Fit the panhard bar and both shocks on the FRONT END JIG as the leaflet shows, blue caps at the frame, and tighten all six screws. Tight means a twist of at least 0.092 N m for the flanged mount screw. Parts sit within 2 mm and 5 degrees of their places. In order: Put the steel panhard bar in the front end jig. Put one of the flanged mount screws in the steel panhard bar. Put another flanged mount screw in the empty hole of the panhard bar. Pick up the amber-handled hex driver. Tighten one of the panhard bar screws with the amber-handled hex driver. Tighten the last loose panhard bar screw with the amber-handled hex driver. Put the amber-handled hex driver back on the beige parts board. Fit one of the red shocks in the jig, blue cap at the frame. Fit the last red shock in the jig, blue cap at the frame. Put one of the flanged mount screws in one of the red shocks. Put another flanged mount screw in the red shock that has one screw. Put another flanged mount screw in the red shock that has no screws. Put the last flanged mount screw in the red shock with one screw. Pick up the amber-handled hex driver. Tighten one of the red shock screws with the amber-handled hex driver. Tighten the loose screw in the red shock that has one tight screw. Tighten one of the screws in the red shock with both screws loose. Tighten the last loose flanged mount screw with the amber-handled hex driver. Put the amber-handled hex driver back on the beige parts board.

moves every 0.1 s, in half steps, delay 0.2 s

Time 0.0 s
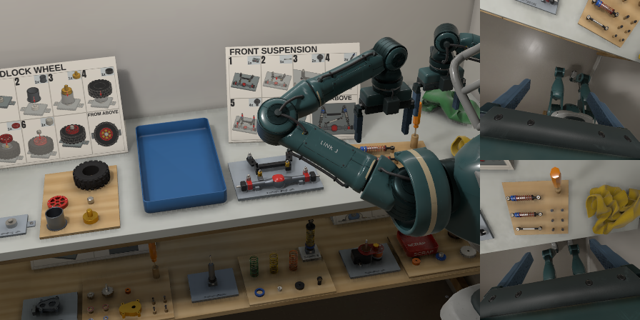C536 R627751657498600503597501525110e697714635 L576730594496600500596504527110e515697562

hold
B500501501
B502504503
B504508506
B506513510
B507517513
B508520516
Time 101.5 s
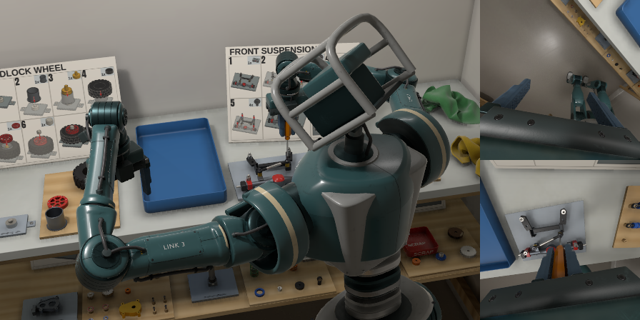C536 R526770661499600503599501515020e599728651 L430730535496600499577504564110e435710469

R501502498500614500500e500498500
R501502498500612500500
R501502498500614500500
R501502498500614500500
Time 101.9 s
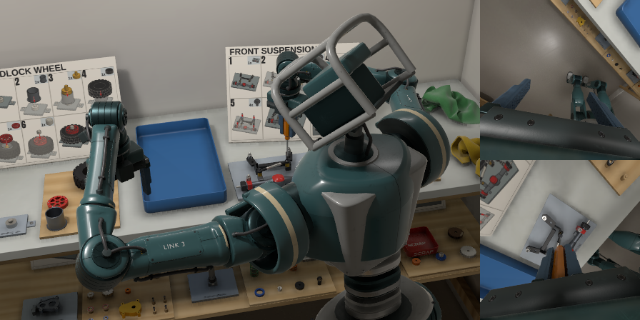C536 R528770659502600503576501435020e599729651 L430730535496600499577504564110e435710469

R499502497500614500500
R499502497500614500500
R498502499500614500500
R498502499500614500500
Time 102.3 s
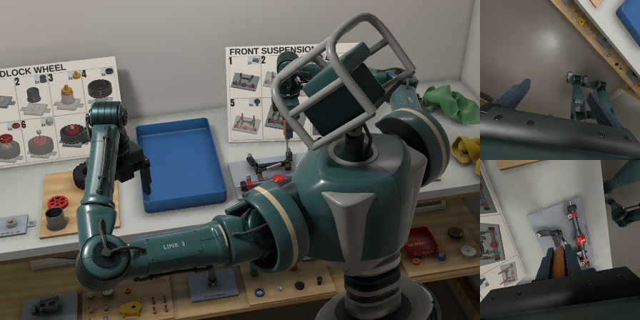C536 R528770657503600501499501400020e599729651 L430730535496600499577504564110e435710469

R498502499502614501500
R498502499502614501500e500500500
R497502501500614500500
R499502502500614500500
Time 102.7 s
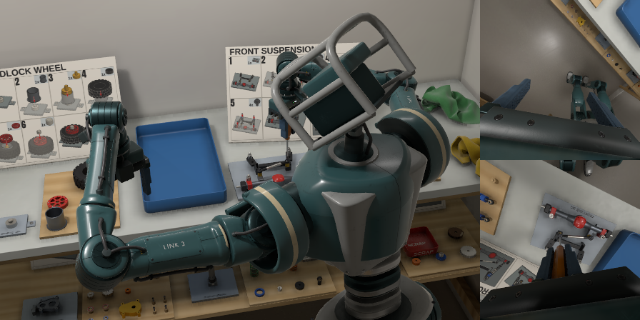C536 R526770656503600498424501436020e599730651 L430730534496600499577504564110e435710469

R499502502502614501500
R499502502502614501500
R499502502500614500500
R499502502500614500500
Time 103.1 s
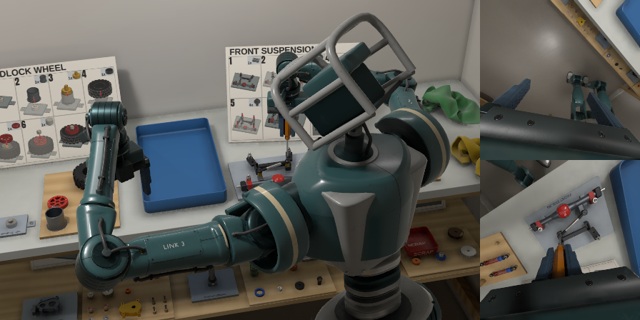C536 R524770656501600497400501505020e598731651 L430730535496600499577504564110e435710469

R499502502501614498500
R499500502501606498500e497498501
R499494502500566500500
R500490500500516500500
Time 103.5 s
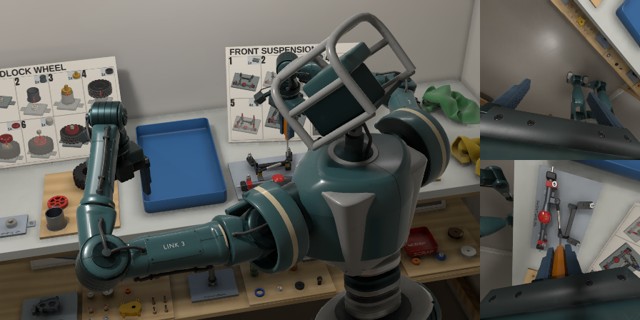C536 R523770658498600498448501585020e598732651 L430730535496600499577504564110e435709469

R501488498500456500500
R502490497500408500500
R504498498500388500500
R502502501500386500500
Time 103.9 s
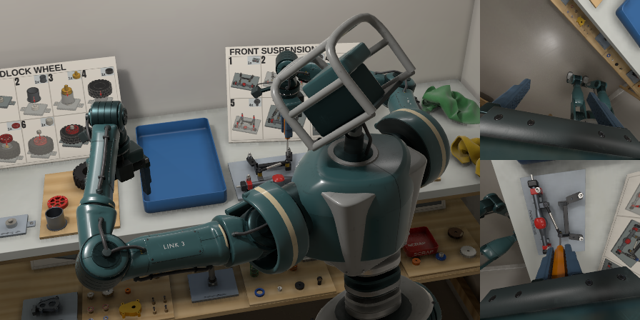C536 R523769659497600498469501595020e598731651 L430730535496600499577504564110e435710470

R500500500500388500500
R501498498500386500500
R501500498500386500500
R502502501500386500500
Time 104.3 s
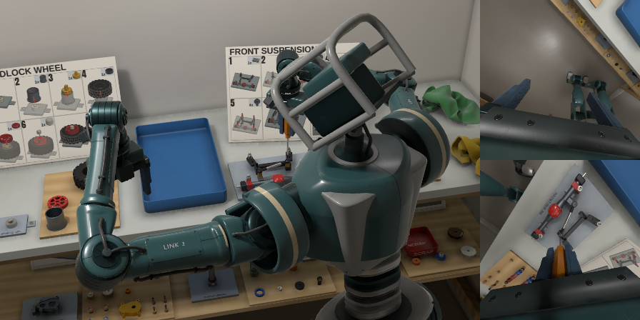C536 R524768657500600497405501531020e598730651 L430730535496600499577504564110e435710469

R501500503500388500500
R502500501500386500500
R502500501500386500500
R502500501500386500500
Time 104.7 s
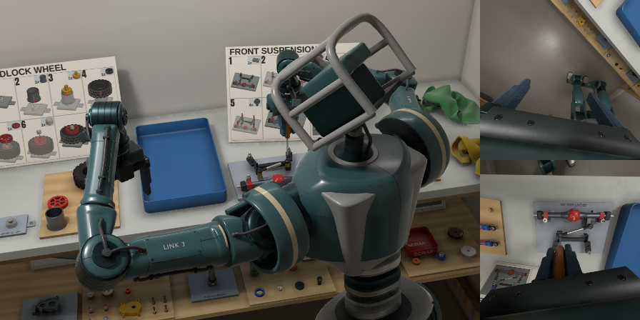C536 R526768656502600498414501448020e599730651 L430730535496600499577504564110e435710469

R501500503500386500500
R501500503500386500500
R499498502500388500500e504490500
R499500502500386500500
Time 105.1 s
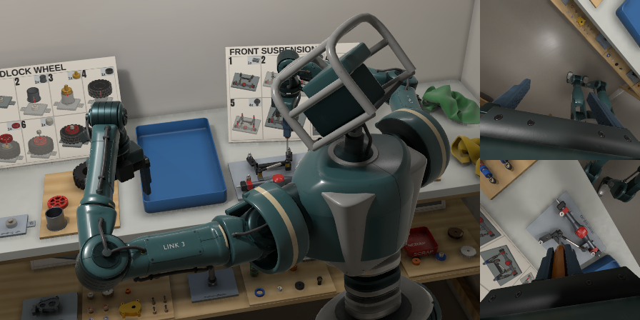C536 R528769657503600501484501401020e599730651 L430730535496600499577504564110e435710469

R499500502500386500500
R499502502500386500500
R499500502500386500500
R497498501498386499500
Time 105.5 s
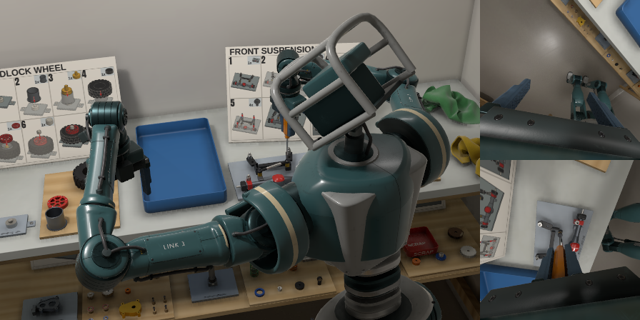C536 R528769659502600503564501423020e599728651 L430730535496600499577504564110e435710469

R497498501498386499500
R497500498500386500500
R498502496500386500500
R499500497500386500500
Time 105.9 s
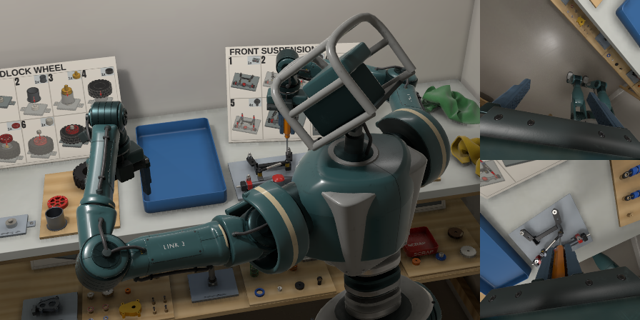C536 R527768661499600503600501499020e599728651 L430730535496600499577504564110e435710469

R498500499500386500500
R498498499500394500500
R500498500500434500500
R500500500500476500500
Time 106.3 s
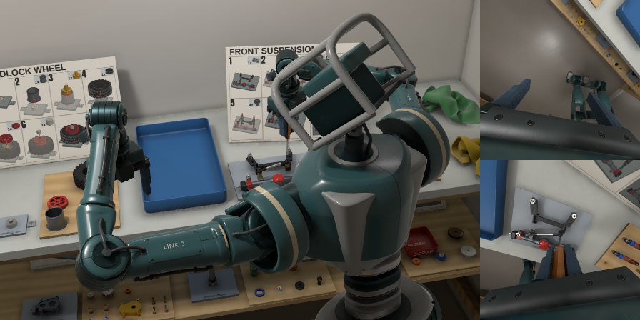C536 R525769660497600501573501568020e598728651 L430730535496600499577504564110e435710469

hold
hold
hold
hold
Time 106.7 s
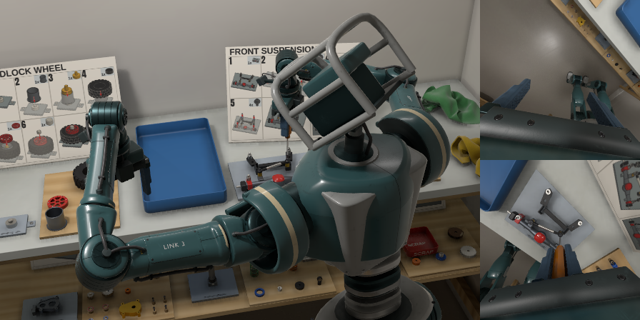C536 R524768660497600500540501592020e598728651 L430730535496600499577504564110e435710469

hold
R500506500
R502512501500508500500
R502510501500546500500
R502504501500590500500
R502504501500610500500
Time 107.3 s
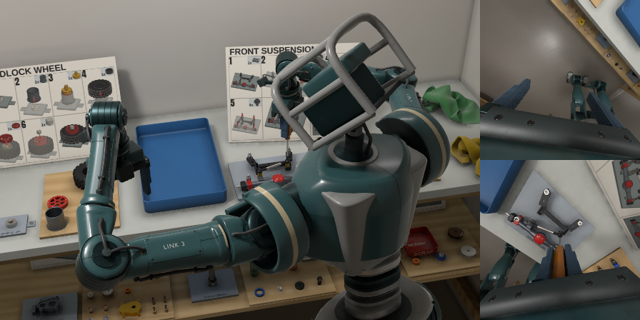C536 R524770660497600501547501588020e599728651 L430730535496600499577504564110e435710469

R502502501500614500500e500500500
R502504501500614500500
R502504501500614500500
R502502501500614500500
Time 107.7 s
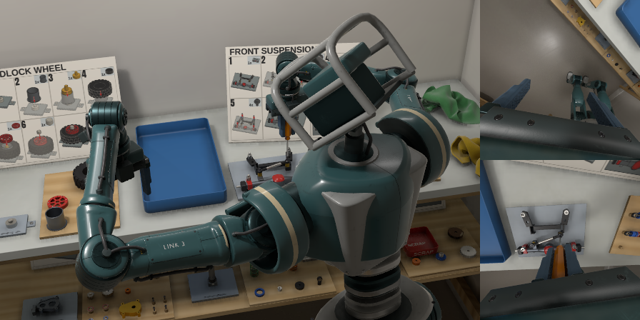C536 R526770661498600503593501537020e599728651 L430730535496600499577504564110e435710469

R502502501499614502500
R502502501499614502500
R500502500500614500500e504496500
R500502500500614500500
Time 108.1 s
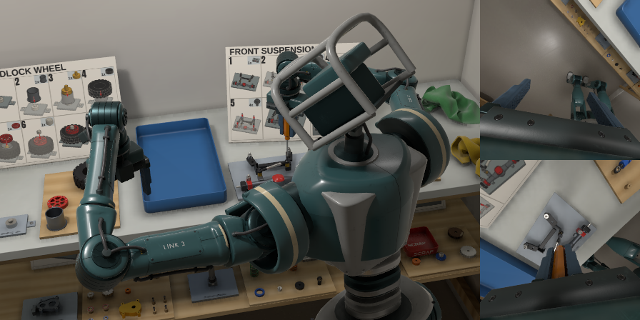C536 R528770660501600503583501444020e599729651 L430730535496600499577504564110e435710469

R500502500502614501500
R498502499502614501500
R498502499502614501500
R498502499502614501500
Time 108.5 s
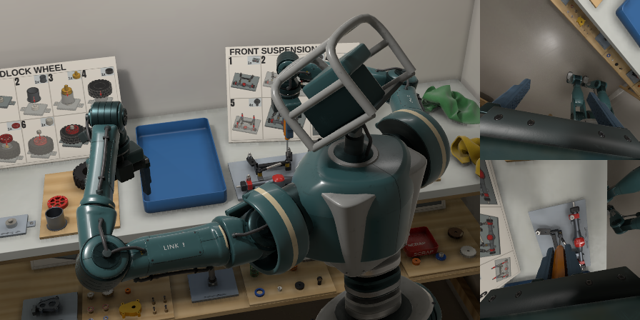C536 R528770658503600501511501401020e599729651 L430730534496600499577504564110e435710470

R500502500502614501500
R500502500502614501500
R499502502500614500500
R499502502500614500500
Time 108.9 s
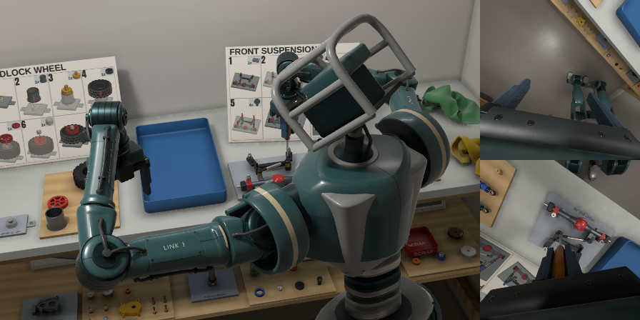C536 R527770656503600499432501427020e599730651 L430730534496600499577504564110e435710470

R499502502503614499500
R499502502503614499500
R499502502501614498500
R498502503501614498500
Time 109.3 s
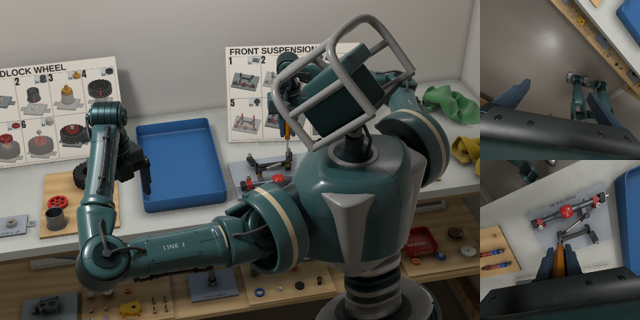C536 R525770656501600497400501505020e599731651 L430730534496600499577504564110e435710470

R498502503501614498500
R499502502503614499500
R499500502503606499500
R501496503500566500500
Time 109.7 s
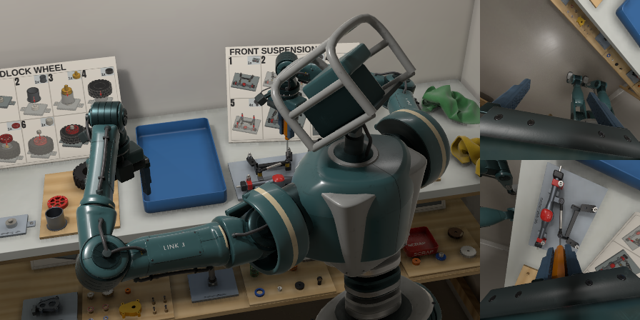C536 R523770658499600497439502579020e598732651 L430730534496600499577504564110e435710470

R502490501500516500500
R501490498502456501500
R501490498502408501500e508470502
R501498498500390500500e508468502
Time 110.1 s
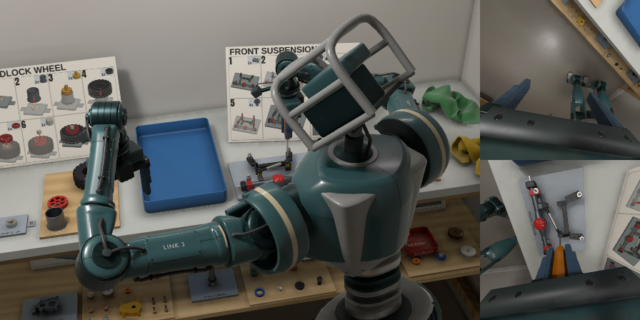C536 R523770659497600498473502596020e597733651 L430730535496600499577504564110e435710470

R503500499500386500500
R503502499500386500500
R500500500500388500500
R500500500501388498500
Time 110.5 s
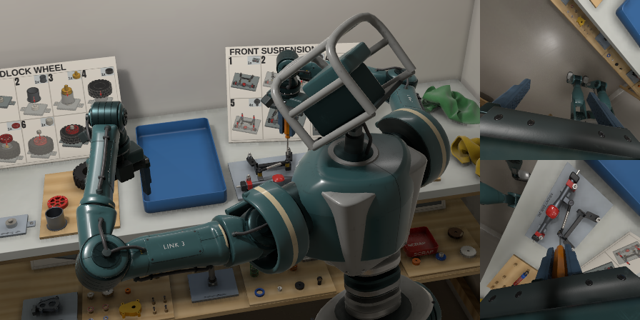C536 R524769657499600497409501541020e599729651 L430730535496600499577504564110e435710469

R502500501500386500500
R502500501500384500500
R502500501500386500500
R502500501500386500500
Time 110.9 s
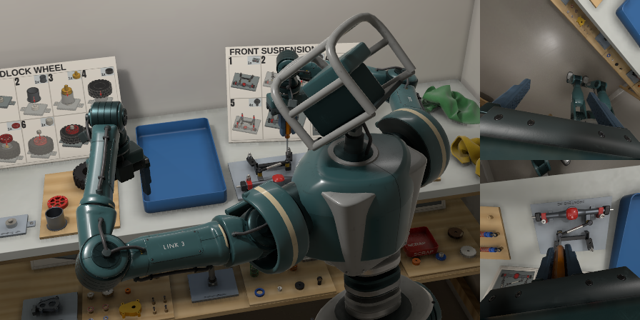C536 R526769656502600498409501458020e599728651 L430730535496600499577504564110e435710469

R502498501500386500500
R502498501500386500500
R501500503500386500500
R499500502500386500500
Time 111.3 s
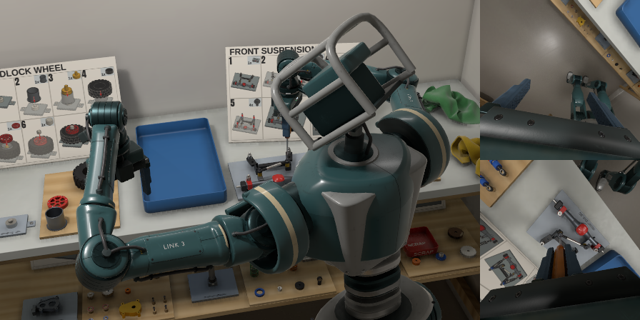C536 R527769657503600501474501404020e599728651 L430730535496600499577504564110e435710469

R499500502500386500500
R499500502498386499500e497490501
R499500502498386499500
R497498501500388500500
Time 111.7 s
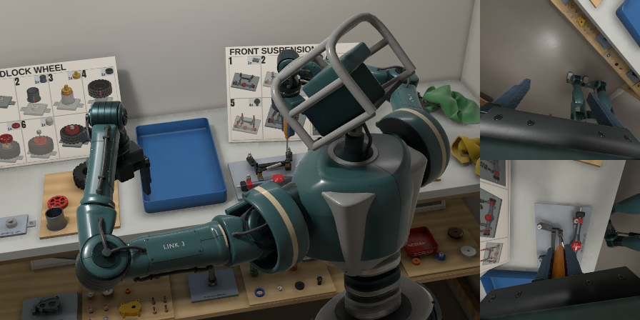C536 R528769659502600503547501412020e599728651 L430730535496600499577504564110e435710469

R498498499500386500500
R498498499500384500500
R497500501500386500500
R497500501500386500500
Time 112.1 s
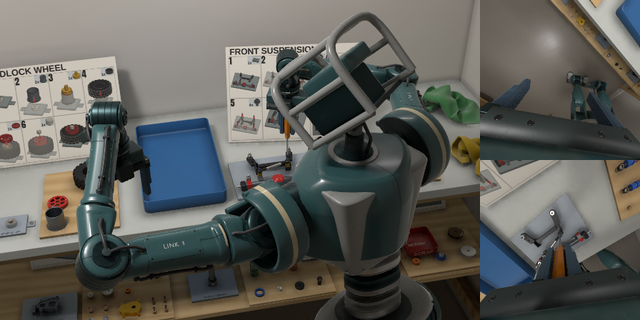C536 R527768661500600503599501489020e599727651 L430730535496600499577504564110e435709469

R500500500500386500500
R499502497500386500500
R499502497500396500500
R501500498500436500500
